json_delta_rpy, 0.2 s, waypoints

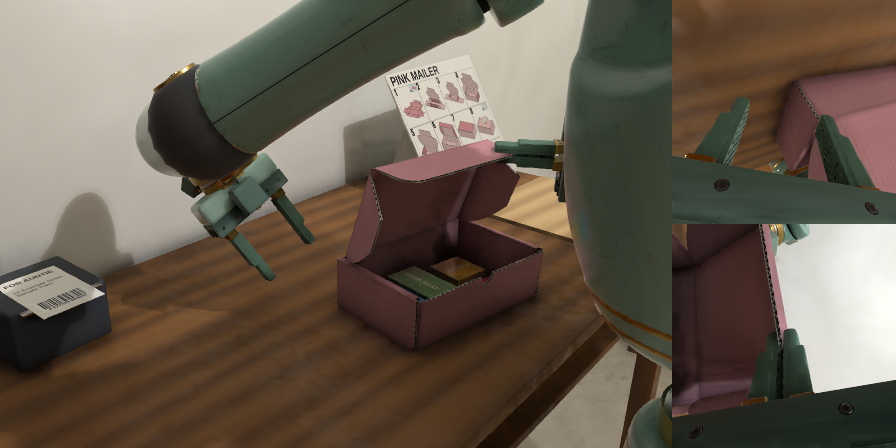R 349 8 200, 59 80 2, -3 -1 100, 2. L 435 280 83, -30 -50 -81, 14 -87 48, 59. Base. Camera -317 619 463, 81 -44 -38, -48 -88 0

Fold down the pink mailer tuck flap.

{"right": {"position": {"x": -7.2, "y": -1.5, "z": -5.2}, "rotation": {"roll": -0.4, "pitch": 0.7, "yaw": 0.3}, "grip": 0.00}, "left": {"position": {"x": 0.1, "y": 0.0, "z": -0.1}}}
